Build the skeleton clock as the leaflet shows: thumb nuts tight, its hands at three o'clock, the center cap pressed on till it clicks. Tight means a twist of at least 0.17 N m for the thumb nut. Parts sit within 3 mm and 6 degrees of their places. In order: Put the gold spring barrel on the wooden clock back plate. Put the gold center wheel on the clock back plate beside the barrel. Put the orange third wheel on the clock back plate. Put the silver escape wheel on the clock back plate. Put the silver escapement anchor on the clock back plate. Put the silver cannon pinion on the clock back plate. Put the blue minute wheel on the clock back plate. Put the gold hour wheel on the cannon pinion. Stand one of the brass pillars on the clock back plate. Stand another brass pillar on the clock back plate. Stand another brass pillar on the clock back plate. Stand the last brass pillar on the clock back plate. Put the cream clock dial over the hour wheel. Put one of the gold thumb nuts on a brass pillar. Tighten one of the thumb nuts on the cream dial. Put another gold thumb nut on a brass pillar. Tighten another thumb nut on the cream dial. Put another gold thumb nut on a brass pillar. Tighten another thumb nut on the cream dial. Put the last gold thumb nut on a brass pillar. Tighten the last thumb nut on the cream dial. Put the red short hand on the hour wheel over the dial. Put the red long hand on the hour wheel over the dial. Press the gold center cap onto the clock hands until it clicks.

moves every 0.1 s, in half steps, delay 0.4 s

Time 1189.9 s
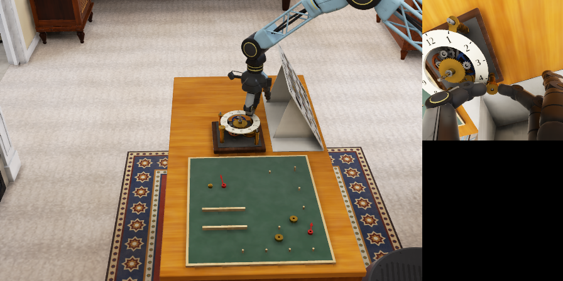C537 R535778661500600500552500585019t500477658i530605671m500519660r470606671e605637609

R496504500502584499500
R496504500502546499500
hold
hold
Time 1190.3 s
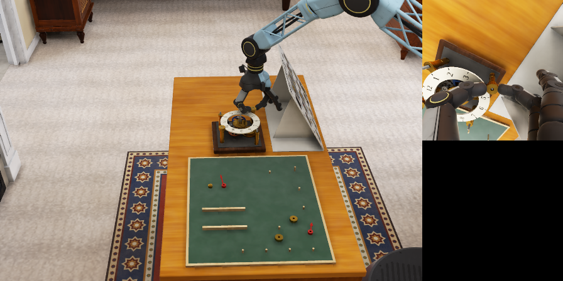C537 R534778661500600500598500518019t500477658i530598675m500520660r470600674e599639600

hold
Rt500502499m500495498
Rt500499500m500499500
Rm500501500
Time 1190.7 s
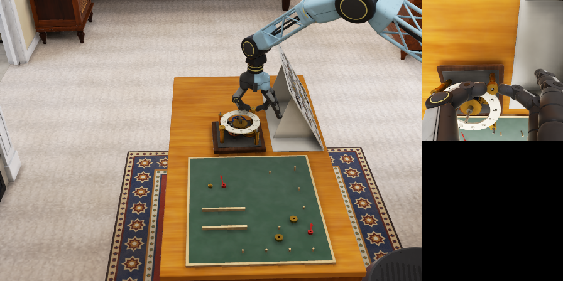C537 R534778661500600500600500497019t500477658i530595676m500520660r470599675e598640597

Rt500499500
Rt500499500
R498504501t500498500m500500499
Rt500495500i500502499m500504499r500502499
Rt500495500i500515492m500507499r500513492
Ri500520488m500505500r500516490
Ri500520487m500502500r500515490
Ri500515489r500514490
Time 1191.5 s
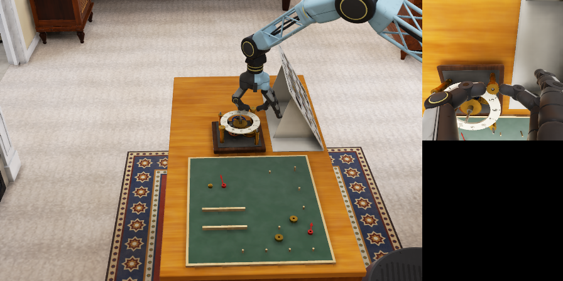C537 R534778661500600501600500498025t500474658i530595676m500523660r470599675e598640597

Ri500510492r500510492
R498504501499478498500i500506495r500507494e517480513
R498504501499438498500
R497502502500406500500
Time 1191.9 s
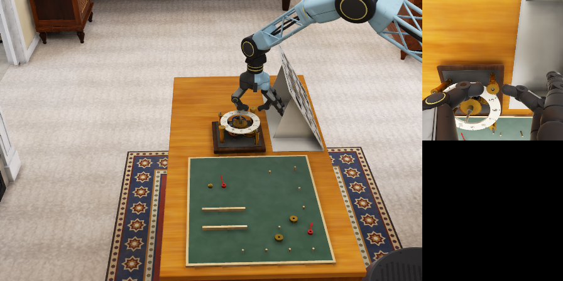C537 R534778661500600501600500498033t500471658i530620661m500527660r470619662e598640597

R498502501498394501500i500501499r500501499
R497502499498392501500
R498502501500392500500
R497502499500394500500
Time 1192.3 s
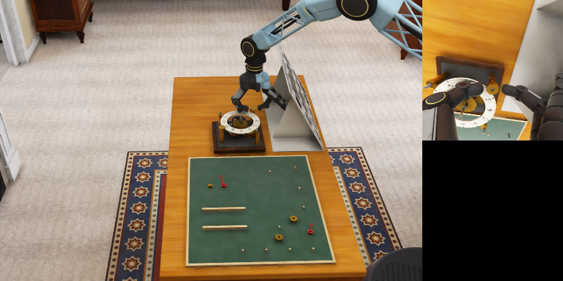C537 R534778661500600501591499542034t500470658i530624658m500527660r470624657e600638602

R497504499500394500500
R498504501497394499500
R499504503497394499500e539486549
R498504501498394501500e541486548
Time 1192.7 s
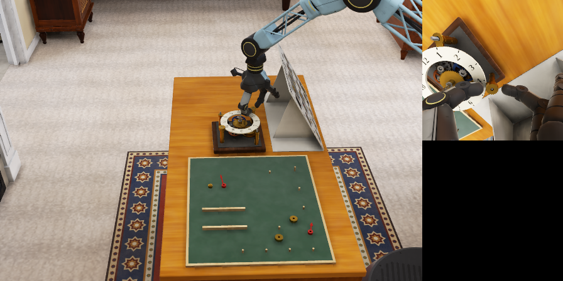C537 R535777661500600501545499589034t500470658i530625657m500527660r470625657e605636610

R497504499500394500500e538488545
R497504499500394500500e535490539
R496502500500394500500
R497504502498416501500
